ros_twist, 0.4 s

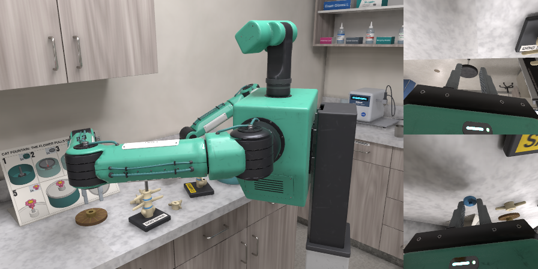R 608 -279 57, 43 38 -82, -67 74 -1, 26. L 622 203 156, -34 31 -89, -67 -74 0, 38. Base. Camera -117 1036 679, 36 -89 -28, -93 -37 -3

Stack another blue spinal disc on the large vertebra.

right_twist: {linear: {x: 0.025, y: 0.115, z: 0.160}, angular: {x: 0.01, y: 0.00, z: 0.35}}
right_gripper: {position: 0.019}
left_twist: {linear: {x: 0.000, y: 0.000, z: 0.000}, angular: {x: 0.00, y: 0.00, z: 0.00}}
left_gripper: {position: 0.038}
cmd_vel: {linear: {x: 0.000, y: 0.000}, angular: {z: 0.000}}
